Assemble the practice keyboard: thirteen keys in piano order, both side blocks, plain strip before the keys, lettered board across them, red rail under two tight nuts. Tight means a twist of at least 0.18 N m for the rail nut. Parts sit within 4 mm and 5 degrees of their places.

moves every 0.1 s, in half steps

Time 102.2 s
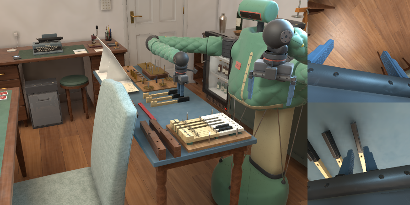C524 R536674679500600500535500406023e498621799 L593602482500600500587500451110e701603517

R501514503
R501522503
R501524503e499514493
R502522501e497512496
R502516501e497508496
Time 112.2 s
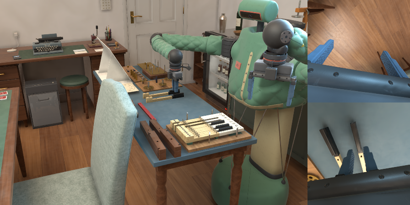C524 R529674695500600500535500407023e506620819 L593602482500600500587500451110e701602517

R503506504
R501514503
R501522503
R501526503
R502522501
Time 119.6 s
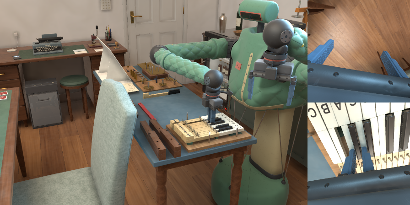C524 R567673589500600500535500406015e507616700 L593602482500600500587500451110e701602517

R501484503
R499472506
R492460525
R484458548500500500508
R475468575
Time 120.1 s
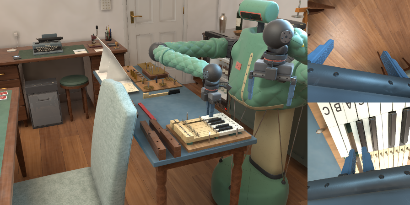C524 R565666594500600500535500406015e505612706 L593602482500600500587500451110e701602517

R469480592
R464488601
R466494602e470502590
R465498603e472504594
R465498603e476502600
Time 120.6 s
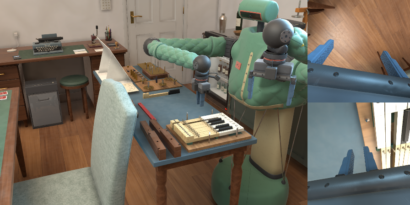C524 R557664618500600499535500407023e496611732 L592602482500600500587500451110e701601517

R464498601
R463498603
R464496601
R465498603
R466496602
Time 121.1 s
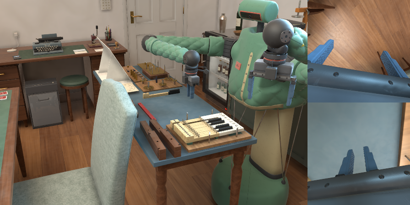C524 R546664648500600499535499407023e493612762 L593602482500600500587500451110e701602517

R466496602e504504610
R466498602e511506607
R466498602e515510611
R463498603e522510610
R464498601e528508613
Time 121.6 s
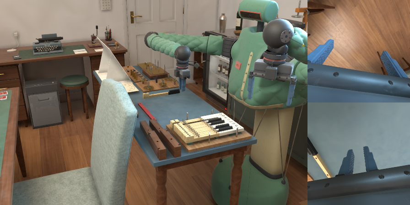C524 R537664676500600499535500407023e497613796 L593602482500600500587500451110e701602517

R466498602e534508614
R465500603e541510613
R466502602
R466512597
R469526587
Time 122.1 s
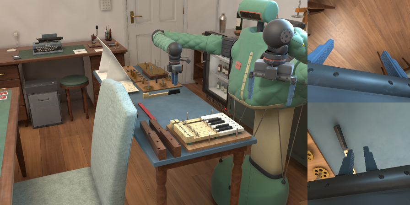C524 R527665703500600500536500407023e511616828 L593602482500600500587500451110e701602517

R476538569
R486538540
R497530514e504512509
R501516503e496502494
hold
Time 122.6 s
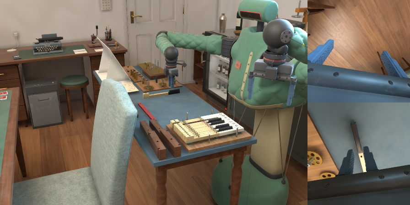C524 R524674712500600500535500406023e517620838 L593602482500600500587500451110e701602517

hold
hold
R501504503
R499512502
R499522502
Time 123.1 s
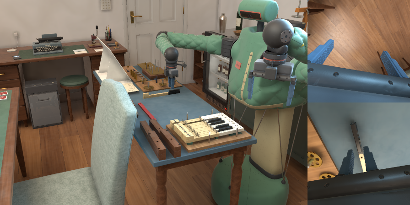C524 R524675713500600500535500406023e517621838 L593602482500600500587500451110e701602517

R502526501
R502522501
R501514503
R501508503
hold
